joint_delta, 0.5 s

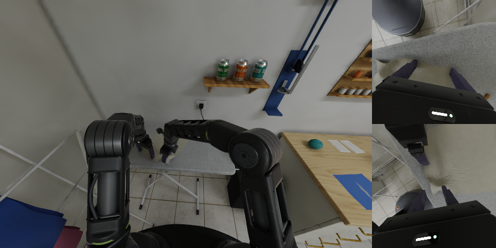R joints -36 42 3 91 -14 47 -24, 481 154 940, 9 23 -97, 94 -33 0, 48. L joints -28 37 -50 96 10 53 -46, 530 303 894, 0 0 -100, 44 90 0, 100. Torso joints 542. Camera 58 8 1560, 76 6 -65, 8 -100 0

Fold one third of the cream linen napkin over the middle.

R500501500499500501499500 L483504489515512491497480
